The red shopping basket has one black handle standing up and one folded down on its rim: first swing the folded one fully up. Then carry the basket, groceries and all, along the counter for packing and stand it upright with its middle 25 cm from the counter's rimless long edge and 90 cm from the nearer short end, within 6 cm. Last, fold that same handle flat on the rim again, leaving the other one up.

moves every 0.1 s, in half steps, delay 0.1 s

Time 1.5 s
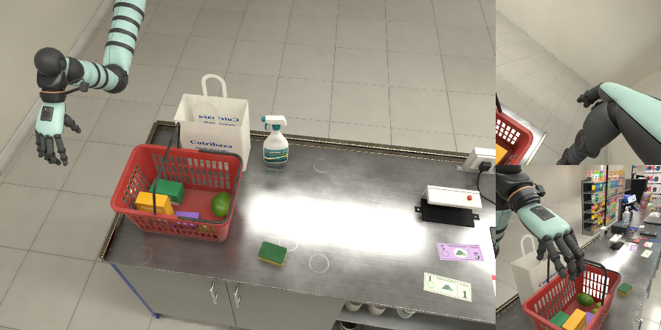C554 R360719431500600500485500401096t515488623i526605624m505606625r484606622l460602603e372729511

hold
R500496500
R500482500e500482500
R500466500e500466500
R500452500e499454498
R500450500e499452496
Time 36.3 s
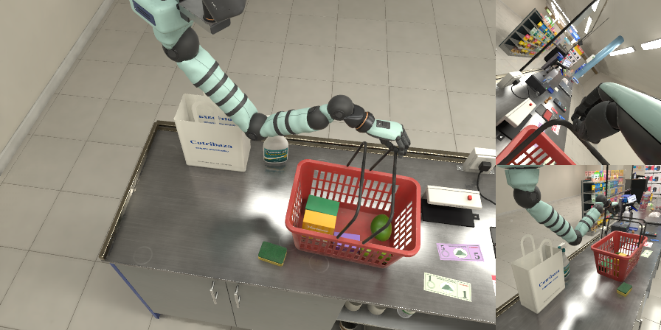C554 R603749443539587470589456489000t515545621i521558625m505558625r488559622l469559610e495763482

R498492501t501457505i501508500m500508500r499508500l499506500
R497496503497504503500t501455502i501510500m500510500r499510500l499507500
R493508509493510503500t501459499i501509500m500509500r499509500l498508500
R489516515491510504500t500470498l499507500
R492500514488510503500t499509499
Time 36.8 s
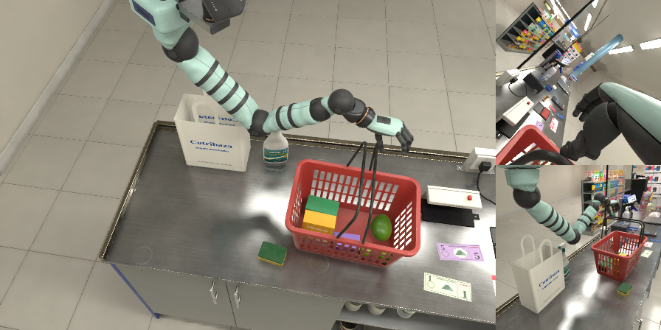C554 R602747445536586465589457486058t517497624i523570625m505570625r487570622l467570610e497763488

R495502509488512503500t498523500
R500508504486514503500t499523500
R503514497488512503500
R506520493
R506524487t499500500i500496500m500496500r500497500l501497500
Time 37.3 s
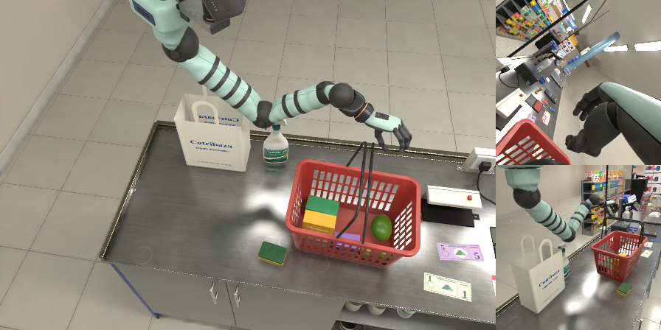C554 R602749445531583455588457482035t516521624i523571626m505571625r487571622l467572610e500762496

R508522488t499503500i499495500m500495500r500495500l501496500
R506514493t500504500i499494500m500495500l501495500
R503508497t500505500m500496500r500495500l501496500
Rt500505500r500497500
Rt500504500i500499500
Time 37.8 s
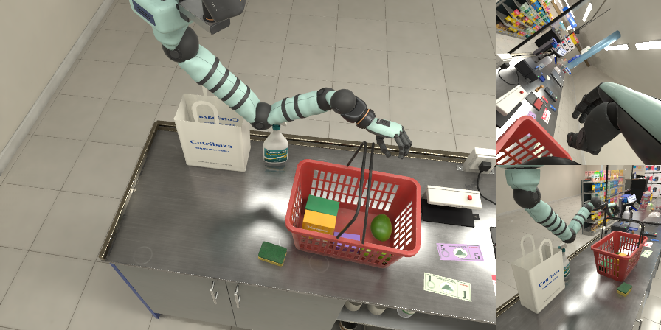C554 R603753443531583454588457482023t515526624i522564626m505564625r488564622l468566610e499763495

Rt500507500i500496500m500496500r500496500l501496500
Rt500505500i499494500m500495500r500495500l501494500
Rt500505500i499494500m500495500r500495500l501494500
Rt500504500m500496500r500496500
Rt500501500m500499500
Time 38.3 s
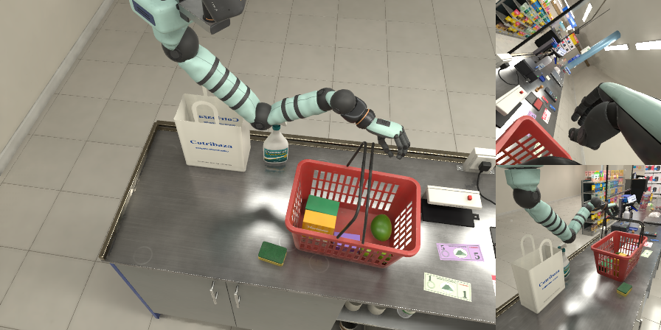C554 R603753443531583454588457482010t515534624i521558626m505558625r488559622l469559610e499763495

Rt500505499i500496499m500498500
Rt500501500i500499500m500499500
Rt500501500i500499500
Rt500500501i500502500
Rt500501500i500501500
hold
R496476501t500497500i500504500m500504500r500503500l499503500
